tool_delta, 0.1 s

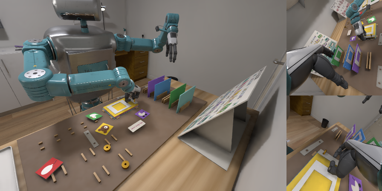R -51 404 610, -15 98 14, 69 0 72, 7, tips 18 31 107, 18 61 108, 6 45 62. L 165 200 790, 0 100 0, -9 0 100, 96, tips 15 12 123, 21 -106 124, 4 -106 125. Base. Camera 1230, 2 52 86, 100 -4 0

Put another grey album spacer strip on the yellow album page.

R500500500500500500499t500499500m500500500 B500500500
